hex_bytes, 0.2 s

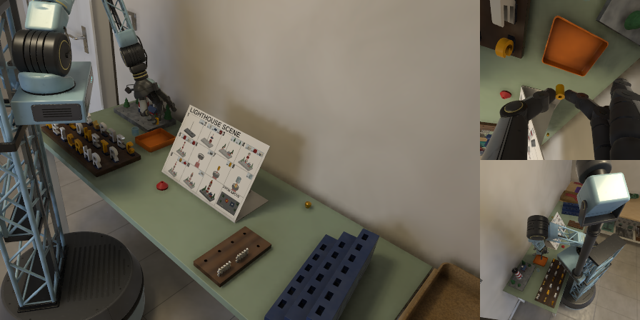R -300 796 1543, 33 94 -11, 40 -3 92, 13, tips 0 -19 176, 30 104 173, 0 17 178, -30 99 174. Base. Camera 951, 4 54 84, 100 -8 0

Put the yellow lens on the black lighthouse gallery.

91B9CF61E7917FF6F7FFE8008008008008008008008008008007D4819800800800
